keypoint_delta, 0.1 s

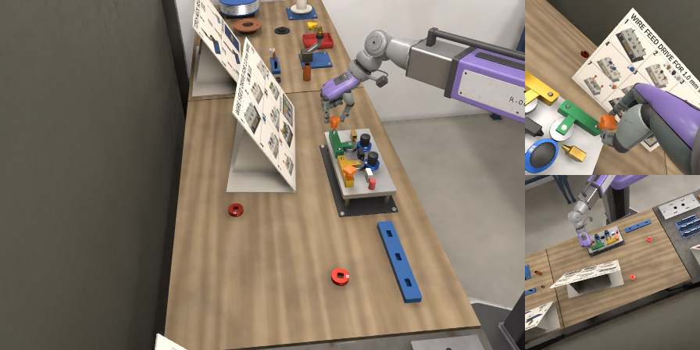R 169 698 1009, 0 100 0, -100 0 -8, 9, tips 15 25 122, 15 66 123, 7 32 70, -8 28 64, -17 31 56. Base. Camera 834, -3 67 75, 100 5 0

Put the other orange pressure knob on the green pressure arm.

R500502499491499501509499502t501510497i502489498m500500500r500500499l500500501 B500500500
